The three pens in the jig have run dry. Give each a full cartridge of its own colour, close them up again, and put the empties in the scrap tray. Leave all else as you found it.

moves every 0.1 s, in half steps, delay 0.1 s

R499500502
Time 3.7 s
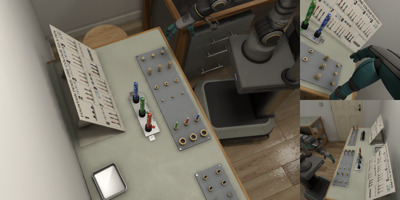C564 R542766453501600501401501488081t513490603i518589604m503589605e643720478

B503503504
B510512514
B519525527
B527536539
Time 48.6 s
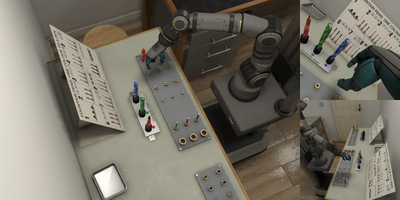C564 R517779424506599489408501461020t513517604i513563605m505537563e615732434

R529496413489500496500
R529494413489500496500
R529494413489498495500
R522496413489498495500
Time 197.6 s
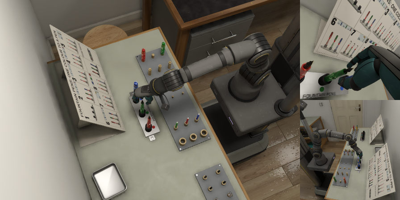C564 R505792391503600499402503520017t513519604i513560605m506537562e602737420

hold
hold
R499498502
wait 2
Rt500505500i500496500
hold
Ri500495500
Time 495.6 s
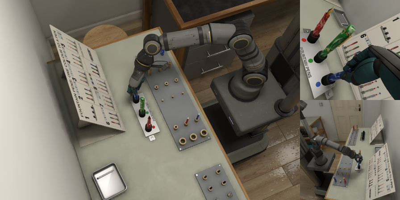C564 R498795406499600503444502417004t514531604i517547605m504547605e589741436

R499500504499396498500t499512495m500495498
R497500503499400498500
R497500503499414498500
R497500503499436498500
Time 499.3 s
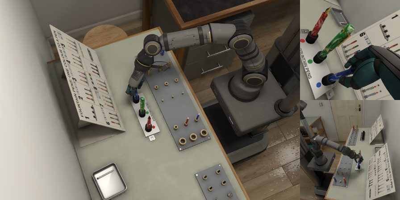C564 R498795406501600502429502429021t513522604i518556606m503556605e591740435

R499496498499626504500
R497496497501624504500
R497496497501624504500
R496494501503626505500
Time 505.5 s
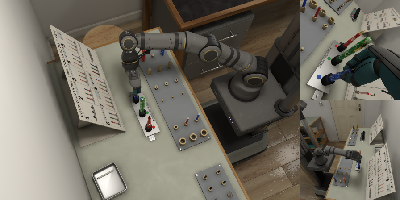C564 R498795406498600501519502402004t513530604i517547605m503547604e566763436

Rt500499500i500501500m500501500
Rt500499500i500501500
Rt500498500i500502500m500502500
Rt500498500i499502500m500503500
Rt500494500i499506500m500507500
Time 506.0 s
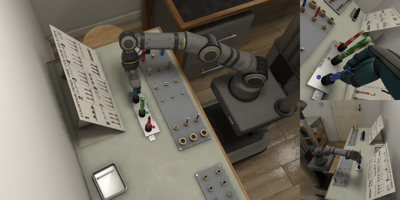C564 R498795406499600501519502402009t513528604i518550605m503548605e566764436

Ri500506500m500507500
Rt500497500
hold
hold
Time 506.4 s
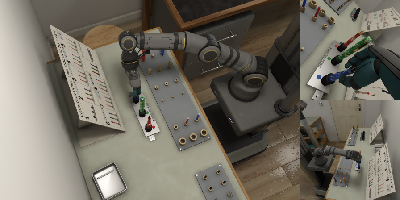C564 R498795407499600501519502402020t513523604i517556605m503556605e566764436

hold
R499500502500502500500
R499498502500518500500
R500498500500540500500
R502498501500570500500
R504498501499596502500
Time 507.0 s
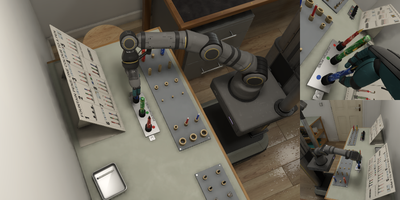C564 R497795407499600502511502401020t513523604i517556605m503556605e568760437

R504498501499614502500
R504500501499622502500
R502500501499626502500
R500500500499626502500
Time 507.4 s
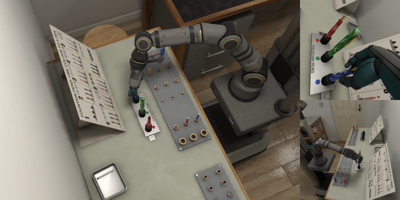C564 R498795406500600502457502410020t513523604i517556605m503556605e584744438

R500498500499626504500
R500496500499626504500
R498496499499626504500
R497496497499624504500
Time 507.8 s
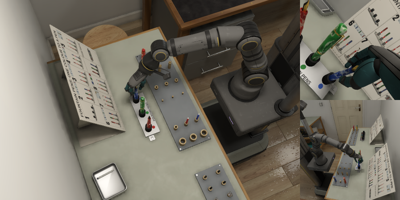C564 R499795407502600502409502458020t513523604i517556605m503556605e597737431

R497496497501624504500
R494496498501626504500
R494494500503628503500
R494496500503628503500
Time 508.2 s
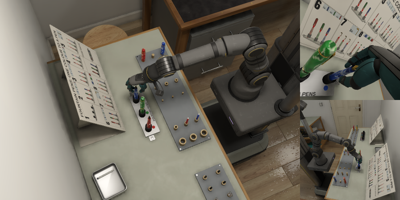C564 R499795406502600500403502523020t513523604i517556605m503556605e599737424

R494496500503628503500
R496496499504624501500
R498498499504608501500
R501500498504586499500
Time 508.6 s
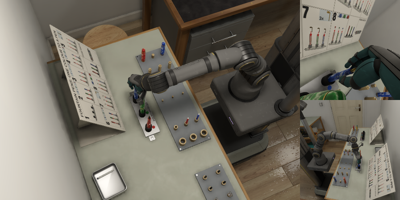C564 R498795406501600499439502579020t513523604i517556605m503556605e590744414

R501500498504554499500
R501500498502528501500
hold
R502500501500504500500
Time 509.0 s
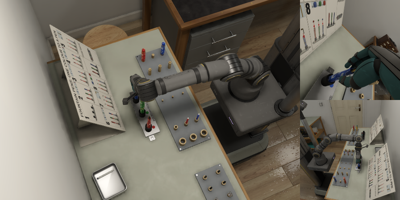C564 R498795405501600500473500596020t513523604i517556605m503556605e581753409

R500500500
hold
hold
Rt500502500i500497500m500498500
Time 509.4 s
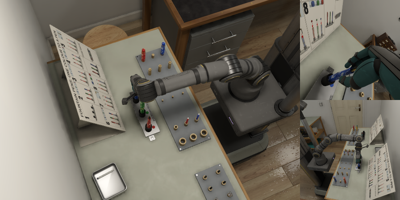C564 R498795405501600500475500597020t513523604i517556605m503556605e581753408

Rt500504500i500495500m500496500
Ri500495500
Rt500504500i500495500m500496500
Ri500495500m500496500
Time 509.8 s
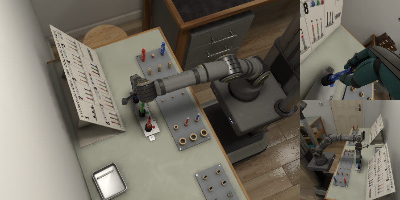C564 R498795405501600500475500597013t513526604i517552605m503552605e581753408

Rt500503500i500495500m500496500
Rt500503500i500500499m500496500
Rt500504500i500500499m500496500
Rt499499500
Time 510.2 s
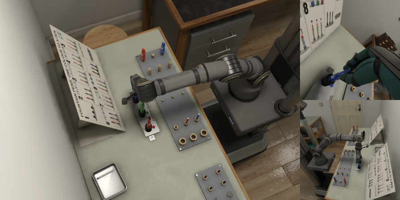C564 R498795405501600500475500597007t513529604i518550605m503548605e581753408

Rt500504499i500494499m501499499
Rt500508497i500491498m501499499
Rt501509497
Rm500497499
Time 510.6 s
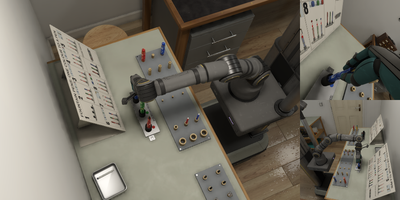C564 R498795405501600500475500597005t513530604i518548605m504548605e581753408

hold
Rt500508497i499493497m500496498
R499500502500498500500t500509497i499492497
R499500502500484500500
R500500500500466500500
R500500500500442500500t501510497
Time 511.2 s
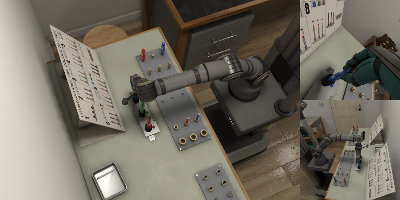C564 R498795405501600500471500596004t513530604i518547605m503547605e581753408

R502500501500422500500
R502500501500406500500
R502500501500400500500t501511497
R502500501500398500500t501512496i499492497
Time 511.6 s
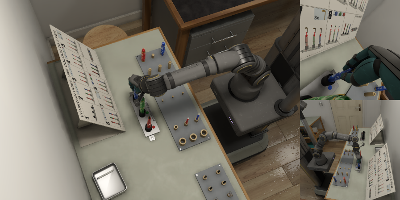C564 R498795405501600500435500576004t514530604i518547605m503547605e589744413

R501500502500398500500m500496498
R501500502500398500500
R501500502500398500500
R501500502500398500500
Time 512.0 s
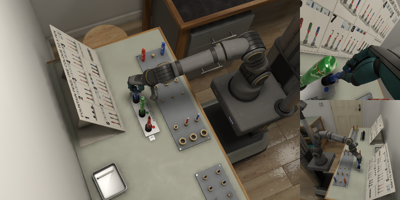C564 R498795406501600501404501530003t514531604i518547605m503547604e598738422

R501500502500398500500
R499500504500398500500
R497500503500398500500
R497500503498398499500
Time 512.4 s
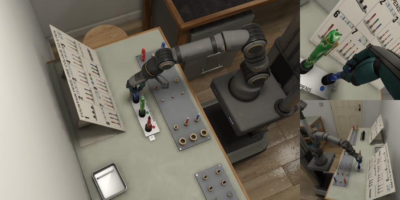C564 R499795406501600502403501475003t514531604i518547605m503547605e599736428

R498498501498396499500
R498500501496396499500
R498500501496396499500
R497500503496396499500t499511496i499491497
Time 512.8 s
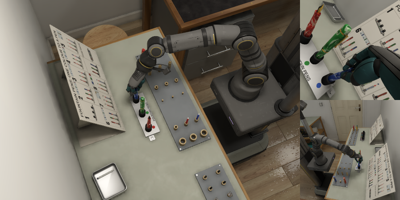C564 R498795406500600503431502428003t515531604i518547605m503547604e593739434

R497500503498396499500
R497500503498396499500
R498500501499398498500
R498500501499412498500
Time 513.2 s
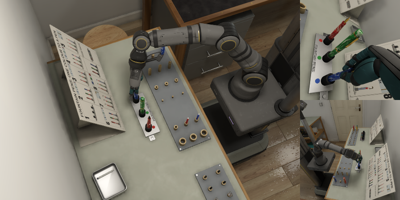C564 R498795406498600502480502402003t515531604i519547605m503546604e580747438

R498500501499430498500
R499502502499456498500
hold
hold
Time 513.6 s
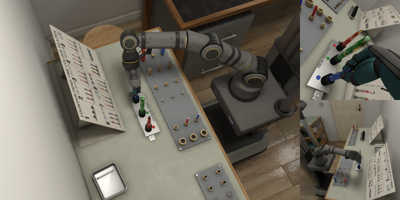C564 R498795406498600501516501401003t515531604i519547605m503546604e568761437

Rt497512496m501497499
hold
hold
R500502500500500500500t499506498i499496498m500498499
